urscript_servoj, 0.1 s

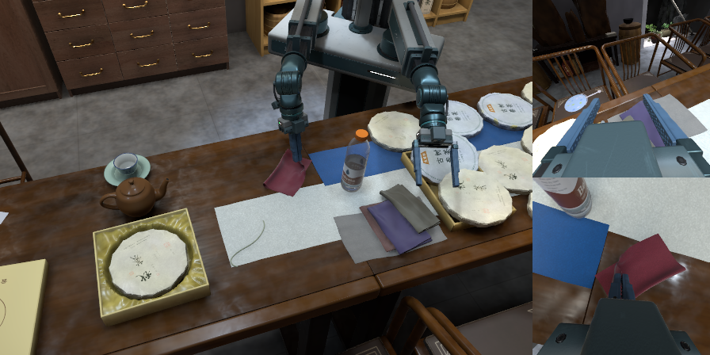R joints -16 61 61 11 -77 -40, 592 34 42, 17 24 -96, 82 -57 0, 2. L joints 24 3 18 0 -26 0, 630 433 166, 82 37 -44, 41 -91 0, 80. Torso joints 541. Camera 1500 399 982, -61 -32 -73, -46 89 0
servoj([-0.2841, 0.061, 0.061, 0.1894, -1.3352, -0.7010]) # right
rq_move(250) # right
servoj([0.4248, 0.003, 0.018, -0.0005, -0.4500, 0.0017]) # left
rq_move(0) # left
set_torso([0.541])

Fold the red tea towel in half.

servoj([-0.3222, 0.054, 0.054, 0.1458, -1.3071, -0.5199]) # right
rq_move(241) # right
